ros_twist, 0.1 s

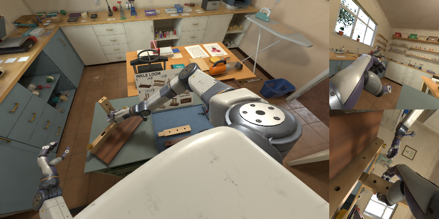R 607 -11 1009, 89 38 -24, -39 92 1, 38, tips 15 20 124, 23 73 125, 6 73 125, -10 43 55, -22 41 51. L 581 290 1006, 68 -67 -31, -70 -46 -55, 46, tips 15 -16 124, 20 -77 125, 4 -77 125, -13 -78 121, -28 -80 109. Base. Camera 107 -43 1611, 45 -34 -83, -61 -79 0

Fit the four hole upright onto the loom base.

right_twist: {linear: {x: -0.004, y: 0.005, z: -0.021}, angular: {x: 0.00, y: 0.00, z: 0.00}}
right_gripper: {position: 0.023}
right_thumb: {thumb_x: 0.000, thumb_y: 0.000, thumb_z: 0.000}
right_index: {index_x: 0.000, index_y: 0.000, index_z: 0.000}
right_middle: {middle_x: 0.000, middle_y: 0.000, middle_z: 0.000}
right_ring: {ring_x: 0.000, ring_y: 0.000, ring_z: 0.000}
right_little: {little_x: 0.000, little_y: 0.000, little_z: 0.000}
left_twist: {linear: {x: 0.000, y: 0.000, z: 0.000}, angular: {x: 0.00, y: 0.00, z: 0.00}}
left_gripper: {position: 0.046}
left_thumb: {thumb_x: 0.000, thumb_y: 0.000, thumb_z: 0.000}
left_index: {index_x: 0.000, index_y: 0.000, index_z: 0.000}
left_middle: {middle_x: 0.000, middle_y: 0.000, middle_z: 0.000}
left_ring: {ring_x: 0.000, ring_y: 0.000, ring_z: 0.000}
left_little: {little_x: 0.000, little_y: 0.000, little_z: 0.000}
cmd_vel: {linear: {x: 0.000, y: 0.000}, angular: {z: 0.00}}
